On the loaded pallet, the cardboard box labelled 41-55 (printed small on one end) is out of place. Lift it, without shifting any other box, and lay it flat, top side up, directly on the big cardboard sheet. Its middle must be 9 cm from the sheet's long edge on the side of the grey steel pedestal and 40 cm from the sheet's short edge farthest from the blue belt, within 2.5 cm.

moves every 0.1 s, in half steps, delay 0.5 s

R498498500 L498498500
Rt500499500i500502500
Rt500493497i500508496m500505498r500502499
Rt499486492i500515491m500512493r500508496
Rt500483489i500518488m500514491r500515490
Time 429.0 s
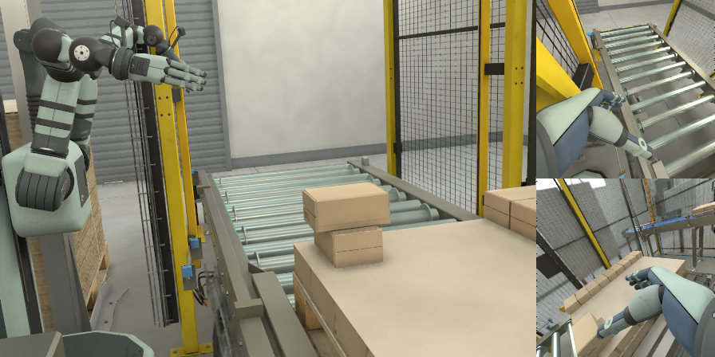C512 R459503531573534559561507421081t513490603i518589604m503590605r489590602e380493577 L434510721569570485521461410081t513510603i518411604m503411605r489410602e365493658

Rt500486489i500516488m500513490r500516489
Rt501492492i500507493m500511491
Ri500505494r500508494
Ri500503497
Rt500499499i500502498
R506510501504500503500
R520526502509498508500e502498488
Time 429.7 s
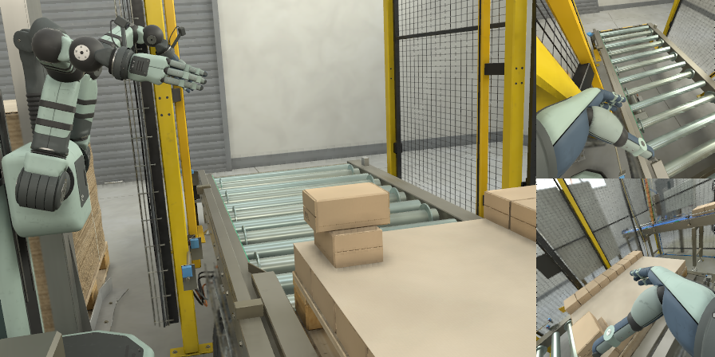C512 R459503531573534559561507421081t512471592i518607594m503605595r489606592e380493577 L434510721569570485521461410081t513510603i518411604m503411605r489410602e365493658

R536546503516498513500e512500480
R548562507523498519500 L498500500
R559578511526498523500e536506470
R562586516530498526500e537508466
R559590521532500524500
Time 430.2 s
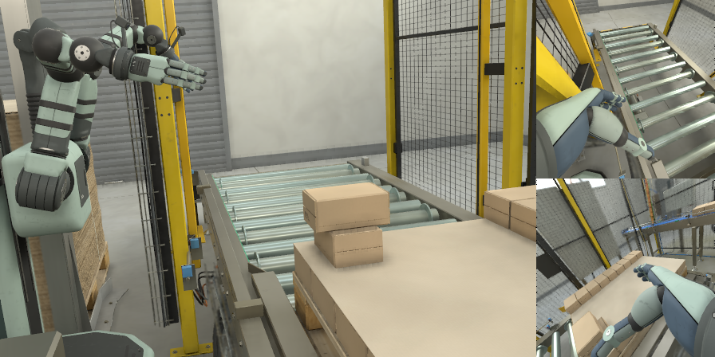C512 R459504531573534560561508421081t513469589i518610590m503611591r489611588e381493576 L434510721569570485521461410081t513510603i518411604m503411605r489410602e365493658

R558594525532502522500
R557594531532504522500
R553592534532506522500
R547592540535508521500e554534492
R547594543535510519500e556538496
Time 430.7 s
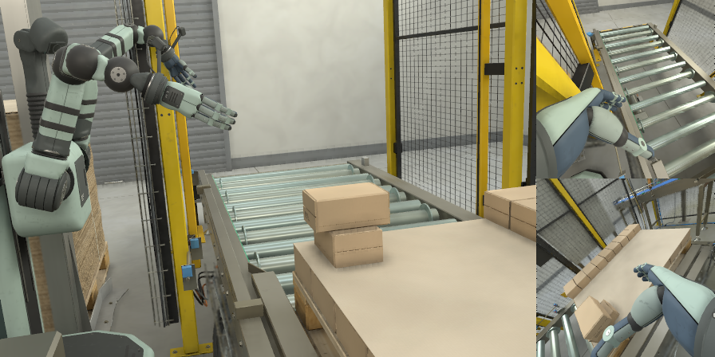C512 R475524534564532570558540429081t513469589i518610590m503611591r489611588e391495567 L435511721569570485521461410081t513510603i518411604m503411605r489410602e365493657

R544592547535514517500e551538501
R539592552536516515500e546538507
R536592558538520515500e542540512
R535590562538526515500
R532586567538530513500
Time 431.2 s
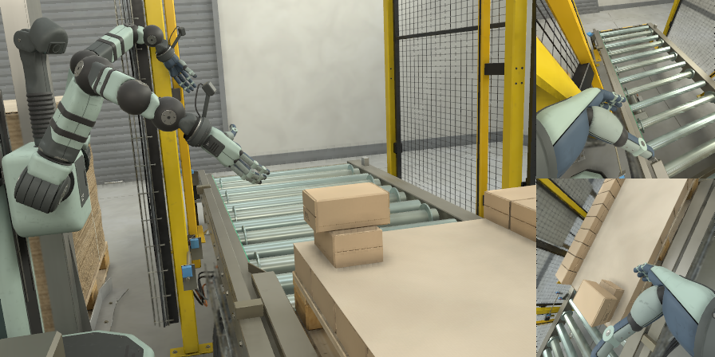C512 R489548543562523575545569443081t513469589i518610590m503611591r489611588e403501564 L434510721569570485521461410081t513510603i518411604m503411605r489410602e365493657

R527580570539534511500
R525574574539540509500
R521564573535546509500e506518542
R514546564529542508500e498504522
R509528549522536504500e500496492
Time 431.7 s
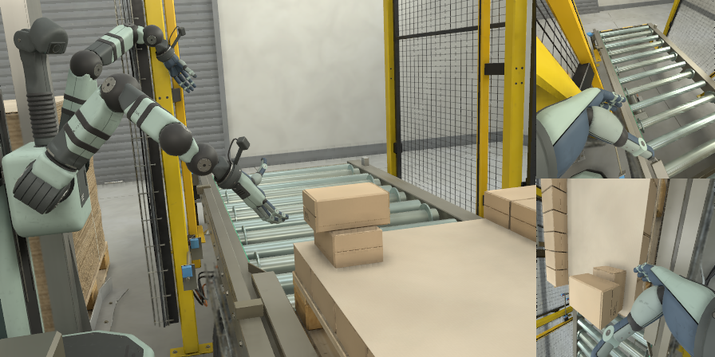C512 R502576559574505567523592468081t513469589i518610590m503611591r489611588e416513567 L435510721569570485521461410081t513510603i518411604m503411605r489410602e365493657

R507518538518532503500e505494450
R505510527512526502500e511500433
R503502519508518501500e510508445
Re508508471
R500498502
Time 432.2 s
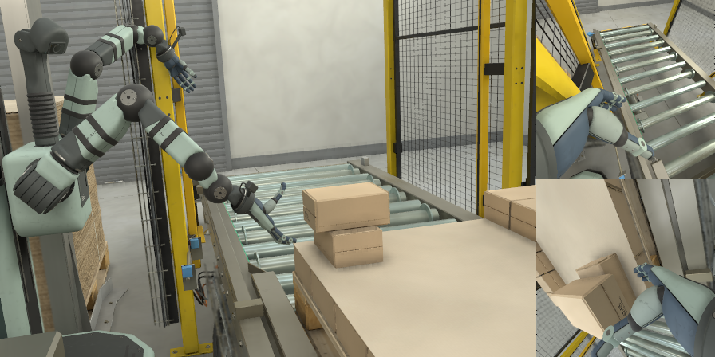C512 R509593577593494535509599494081t513469589i518610590m503611591r489611588e418517574 L434511722569570485521461410081t513510603i518411604m503411605r489410602e365493657

hold
hold
hold
hold
R496498499
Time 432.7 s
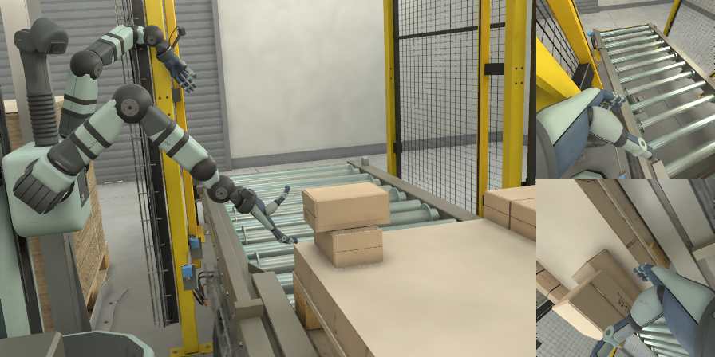C512 R511595582598493519507600501081t513469589i518610590m503611591r489611588e420517562 L434511721569570485521461410081t513510603i518411604m503411605r489410602e365493657

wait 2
R518500503t500500501i500499501m500499501r500498501e510516492
R535500507t500504504i500496504m500496504r500495504e520528481
R544500506t500504504i500495504m500495504r500494504e522532482
R544496506t500504503i500494504m500495504r500495504e521534484
R537496507t500502502i500494504m500495504r500495504e519532485
R532494504500502500500t500502502i500496503m500496504e516528489
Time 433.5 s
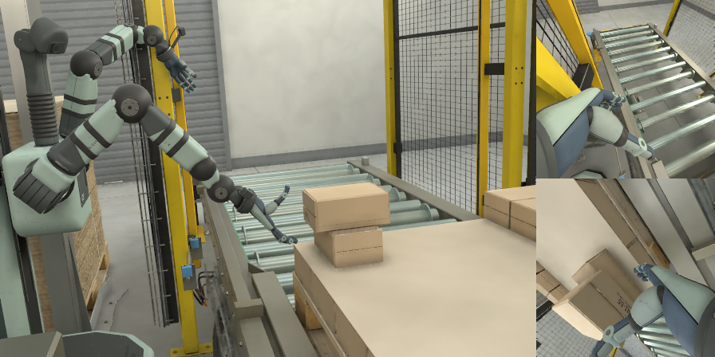C512 R511595582598493519507600501081t513469589i518610590m503611591r489611588e420517562 L434511721569570485521461410081t513510603i518411604m503411605r489410602e365493657

R518496503t500502502e511518494
R504498501t500503502m500498501e504508499
Rt500501500i500498501m500498500
Rt500508504i500494503m500496501
Rt500502501i500501500m500501500
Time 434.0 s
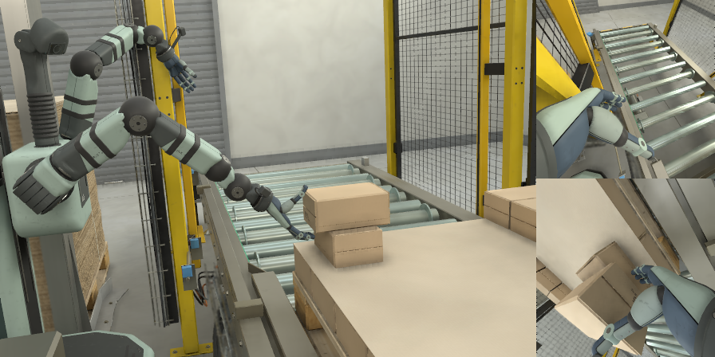C512 R522595584598493519507600501081t513473593i518603595m503605596r489604593e425525558 L435511721569570485521461410081t513510603i518411604m503411605r489410602e365493658

Rt500504502i500499501m500499500
Rt500498499m500498502r500496502
Rt500501501i500494503m500495503r500495503
Rt500503502i500495503m500496503r500495503
Ri500496503m500495503r500496503
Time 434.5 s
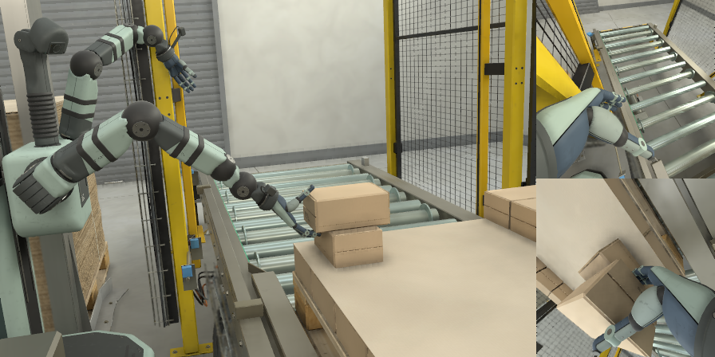C512 R524595584598493518507600501081t513479597i517598599m503600599r489602595e426527557 L434511721569570485521461410081t513510603i518411604m503411605r489410602e365493657

Ri500497503m500495503r500496503
Rt500502501i500496502m500495502r500495503
Rt500502501i500499500m500495502r500494503
Rt500503502i500499500m500495502r500494502
Rt500503502m500496501r500495501
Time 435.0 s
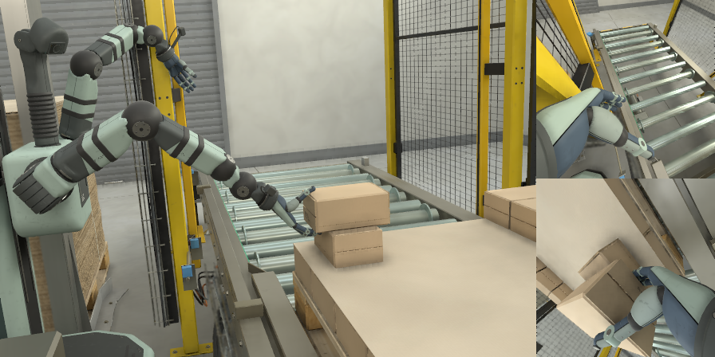C512 R524595584598493518507600501081t513481599i517595601m503596602r490597598e426527557 L434511721569570485521461410081t513510603i518411604m503411605r489410602e365493657

Rt500504502m500496500r500495500
Rt500500499m500495500r500495500
Rt500499499m500495500r500495500
Rt500501500i500499500m500499500
Rt500518505i500487505m500495501
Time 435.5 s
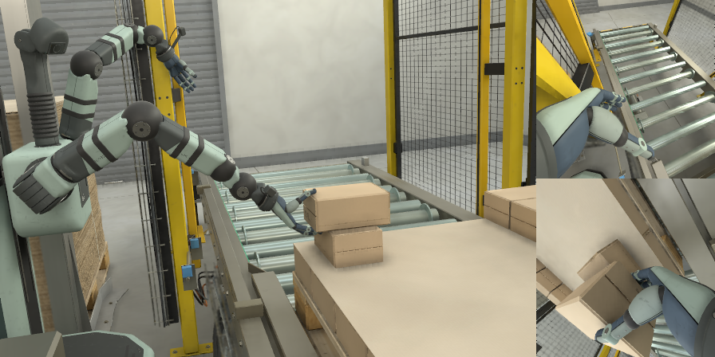C512 R524595584598494518506600501081t513485601i517593603m503588605r490589602e426527557 L435511721569570485521461410081t513510603i518411604m503411605r489410602e365493657

Rt501535504i500478505m500490500r500495501
Rt501547501i499471505m500486500r500492501
Rm500486500r500492501
Ri499474504
hold
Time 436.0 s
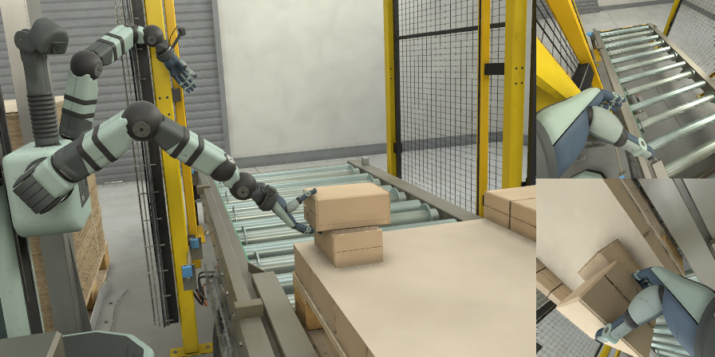C512 R524595584598494518506600501081t513487601i517591603m503584605r490584602e426527557 L435511721569570485521461410081t513510603i518411604m503411605r489410602e365493657

Rt501545499
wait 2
R488500498
R476498496e495494481
R471496494e495494475
R472496495e494494478
R482496497
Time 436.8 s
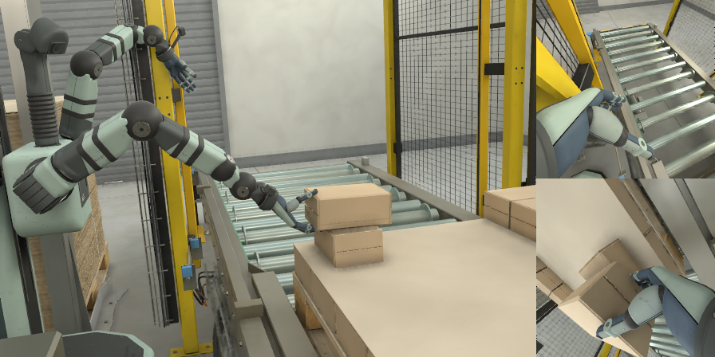C512 R524595584598493518507600501081t513489603i517589604m503582606r489582602e426527557 L435511721569570485521461410081t513510603i518411604m503411605r489410602e365493657

hold
hold
hold
R498498500500500500500
hold
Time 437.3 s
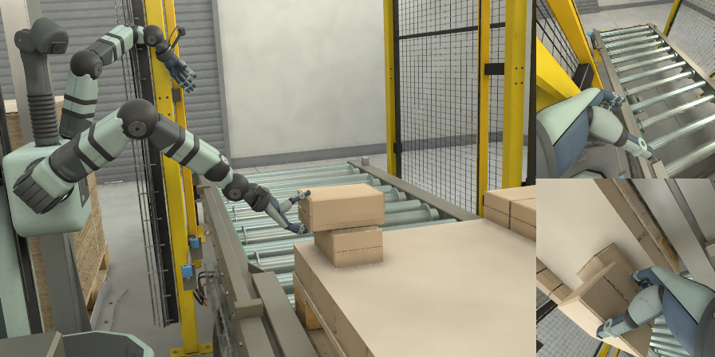C512 R519595583598493518507600501081t513489603i517589604m503583606r489582602e424525553 L434510721569570485521461410081t513510603i518411604m503411605r489410602e365493657

Rt500543499
hold
Rt500537501i499479504m500488500r501493501
Rt500515503i500492503m500495500r500497500
Rt500499500i500501500m500501500r500501500
Rt500499500
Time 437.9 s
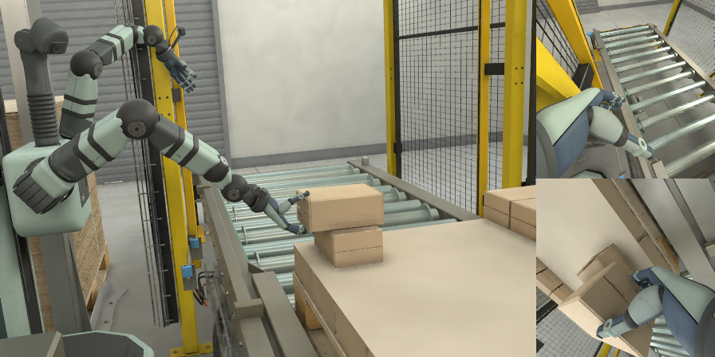C512 R519595583598492518508600501081t513490603i517589604m503582606r489582602e424525552 L435511721569570485521461410081t513510603i518411604m503411605r489410602e365493657

hold
Rt500501500i500499500m500500501r500500501
Rt500500501i500501499m500501500r500502500
Rt500497499i500505497m500507499r500506499
Rt500495497i500509494m500510496r500511496
Rt498492495i500509492m500512494r500512495
Rt499495496i500510489m500509494r500510495
Rt499498498i500507492
Rt500501500i500502499
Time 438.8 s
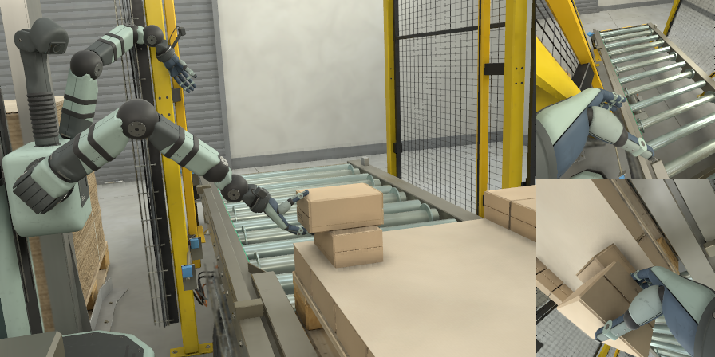C512 R519595583598493518507600501081t513485602i518592603m503586606r489585603e424525552 L435511721569570485521461410081t513510603i518411604m503411605r489410602e365493657

Rt501501500i500497504r500501499
Ri500495505
Ri500496503
hold
R502496502501500496500
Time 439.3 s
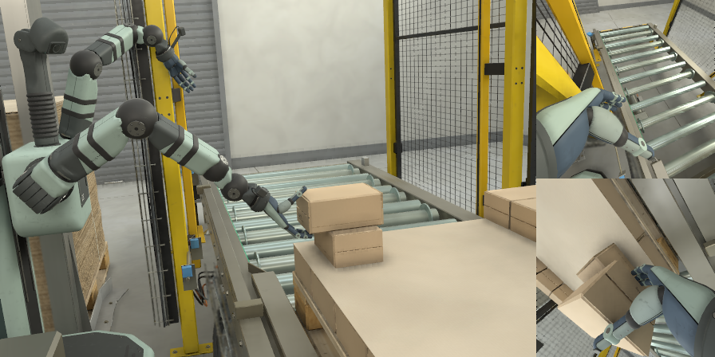C512 R519595583598493518507600501081t512478597i517605592m503600599r489600597e424525552 L434511721569570485521461410081t513510603i518411604m503411605r489410602e365493657

R507494503502500490500e508516491
R510494502502500488500e509520487
R510496500502500490500e508518489
R506496501501500494500e505512493
Re503508496
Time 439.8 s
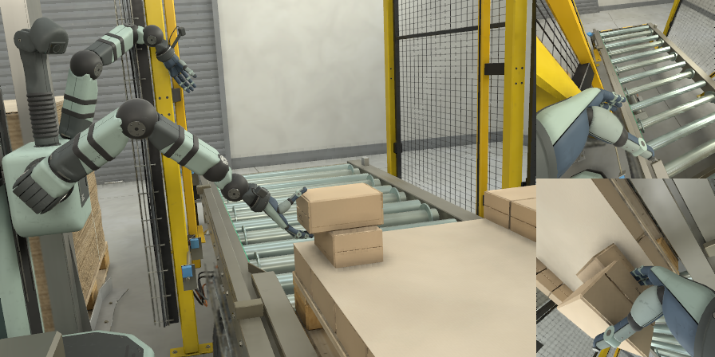C512 R519595583598493518507600501081t513479597i517600597m503600599r489601596e424525552 L434511721569570485521461410081t513510603i518411604m503411605r489410602e365493657

R498498500500500498500
hold
hold
Rr500499501
Rt500504502i500496503m500496503r500495503
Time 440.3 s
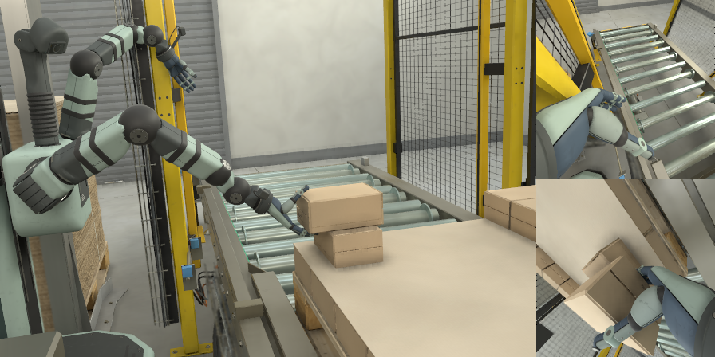C512 R522594584597485518515599502081t513479597i517600597m503600599r489601596e426529550 L434510721569570485521461410081t513510603i518411604m503411605r489410602e365493657

Rr500495503
Rt500504502i500499500m500495503r500495503
Ri500501499m500495503r500495503
Rt500502501m500495503r500495503
R498498500m500495503r500495502
Rt500502501m500499500r500499500
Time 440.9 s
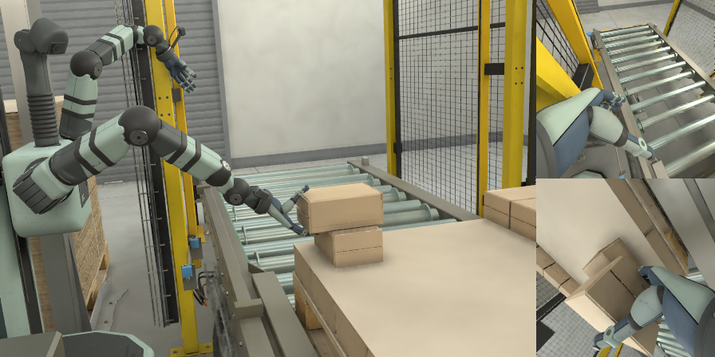C512 R521594584597484518515599503081t513481599i517598599m503597601r489597598e426529550 L434511721569570485521461410081t513510603i518411604m503411605r489410602e365493658

Rt500503502
Rt500503502r500501500
Rt500504502
Rt500504502
Rt500511503i500494503m500496501r500497501
